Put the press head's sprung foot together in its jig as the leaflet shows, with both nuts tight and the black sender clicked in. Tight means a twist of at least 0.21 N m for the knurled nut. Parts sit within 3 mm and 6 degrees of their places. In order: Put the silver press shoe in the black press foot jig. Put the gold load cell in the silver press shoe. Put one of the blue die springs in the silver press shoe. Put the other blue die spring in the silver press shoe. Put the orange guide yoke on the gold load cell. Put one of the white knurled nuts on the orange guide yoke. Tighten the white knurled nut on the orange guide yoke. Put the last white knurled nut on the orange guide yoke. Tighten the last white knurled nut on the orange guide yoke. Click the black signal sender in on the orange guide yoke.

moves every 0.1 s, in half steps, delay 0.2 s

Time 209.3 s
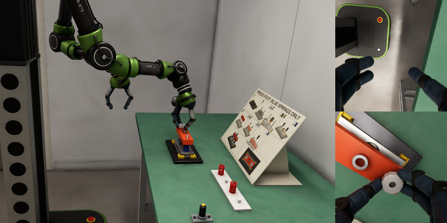C518 R524616565496600504430494571019t500482645i512517646m488518646e439541532 L449606590495600499599505516049t500534645i512467647m488467647e369543643

R496498501498646500500
R496498501498644502500
R497498503498644502500
R497498503500646502500
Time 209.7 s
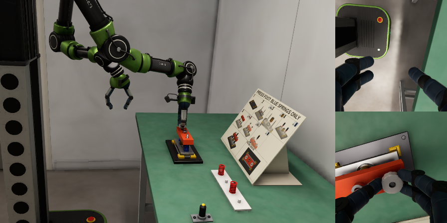C518 R524616565501600506511494599019t500482645i512517646m488518646e451534539 L449606590495600499599505516049t500534645i512467647m488467647e369543643

R498498502500646502500
R498498502500646502500
R498498502500646502500
R498498502502646502500
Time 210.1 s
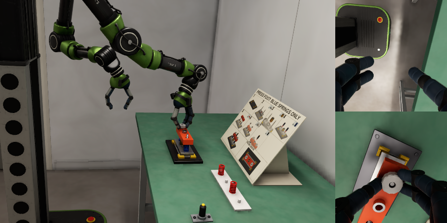C518 R523616565505600502584494554019t500482645i512517646m488518646e462527540 L449606590495600499599505516049t500534645i512467647m488467647e368543643

R498498502502646502500
R500498502502646500500
R500498502502646500500
R500498502502646500500
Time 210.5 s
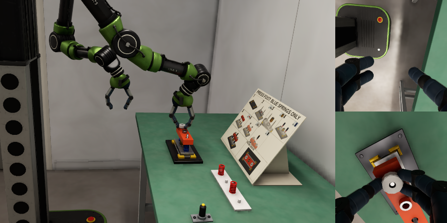C518 R523616566505600497595494469019t500482645i512517646m488518646e462529535 L449606590495600499599505516049t500534645i512467647m488467647e368543643

R500498502504646499500
R500498500502644498500
R500498500502644498500
R500498498502644498500
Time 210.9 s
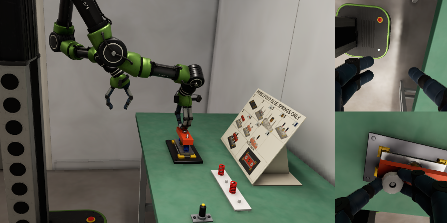C518 R524616566501600494536494407019t500482645i512517646m488518646e451536529 L449606590495600499599505516049t500534645i512467647m488467647e368543643

R500498498502642498500t500516494i500489496m500489496
R500498498501628496500t500508497i500495498m500495498
R500498500501608496500t500499500i500501500m500501500
R500498500501576496500t500498500i500501500m500501500
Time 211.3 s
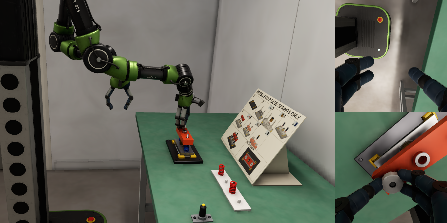C518 R524616566496600495452493412019t500482645i512517646m488518646e439542525 L449606590495600499599505516049t500534645i512467647m488467647e368543643

R500498500500542498500t500497500i500502500m500502500
R498498500500516498500t500497500i500503500m500503500
Rt500493500i500508500m500507500
Ri500509500
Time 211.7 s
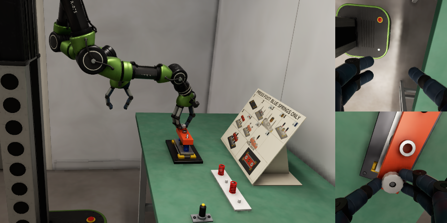C518 R524616566495600497420495441025t500479645i512520646m488521647e434544525 L449606590495600499599505516049t500534645i512467647m488467647e369543643

Ri500506500m500504500
Ri500502500
R498498498500482500500
R498498498500454500500i500499500
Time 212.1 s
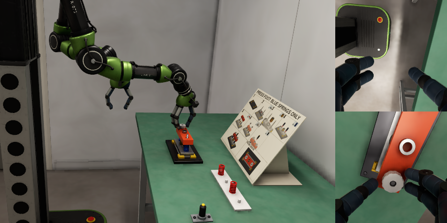C518 R524616566496600497419495441038t500473645i512528647m488527647e433544525 L449606590495600499599505516049t500534645i512467647m488467647e369543642

R498498498498420500500
R498496498500390500500
R498496500500372502500
R498496500502362502500
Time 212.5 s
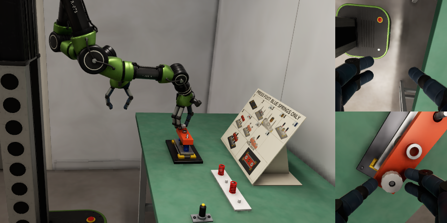C518 R524616566497600495442494419038t500472645i512527647m488527647e435543525 L449606590495600499599505516049t500534645i512467647m488467647e368543643

R498496500502360502500
R498496500502360502500
R498496498502360502500
R498496498500360502500
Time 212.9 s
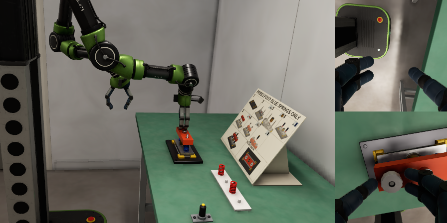C518 R524616566501600494521494402038t500472645i512527647m488527647e445540526 L449606590495600499599505516049t500534645i512467647m488467647e368543643

R495498497500360502500
R495498497498360502500
R495498497498360502500
R497496497498362502500
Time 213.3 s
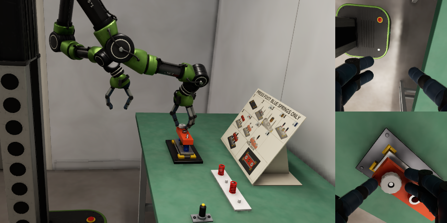C518 R524616566505600498588494452038t500472645i512527647m488527647e457533531 L449606590495600499599505516049t500534645i512467647m488467647e368543643

R497496497498362500500
R499496496498360500500
R497498497498360500500
R499498496498360498500
